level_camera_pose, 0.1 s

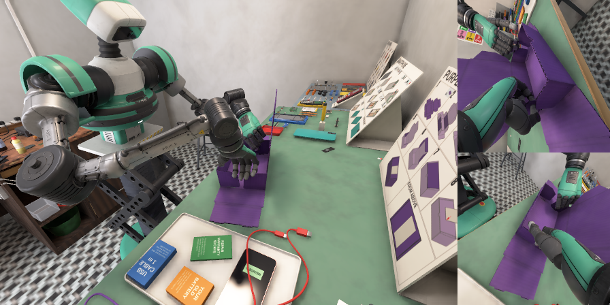R -14 342 429, -2 98 -21, 29 20 93, 0, tips 64 95 80, 22 80 104, 5 84 111, -12 77 105, -32 68 91. L 85 367 666, 52 85 -5, 9 0 100, 0, tips 18 -37 106, 19 -51 108, 7 -45 62, -10 -43 56, -22 -42 51. Base. Camera 395, -4 49 87, 100 8 0
R497585357498598479529520593000t500500500i500500500m500500500r500500500l500500500 L521592416552585495509500600000t500500500i500500500m500500500r500500500l500500500 B500500500

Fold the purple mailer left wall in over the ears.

R496589357495597476528524593000t499501500i503503503m500501499r498503502 L522593416552586495509500600000t505483491i505519484l501500500
